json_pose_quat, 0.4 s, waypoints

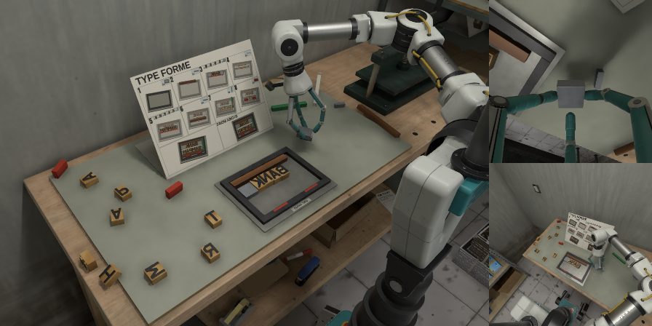R 477 -143 91, -29 -20 -94, 11 -98 17, 37, tips 0 -27 199, 24 15 200, -16 10 198. Base. Camera -117 706 854, 53 -52 -67, -66 -75 5
{"arm": {"position": [0.477, -0.143, 0.091], "rotation": [0.094, 0.983, 0.040, -0.149], "gripper": 0.037, "thumb": [0.000, -0.027, 0.199], "index": [0.024, 0.015, 0.200], "middle": [-0.016, 0.010, 0.198]}, "base": [0.000, 0.000, 0.000]}

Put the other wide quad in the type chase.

{"arm": {"position": [0.463, -0.107, 0.089], "rotation": [0.114, 0.965, 0.198, -0.130], "gripper": 0.023, "thumb": [0.000, -0.021, 0.198], "index": [0.016, 0.007, 0.197], "middle": [-0.015, 0.009, 0.197]}}
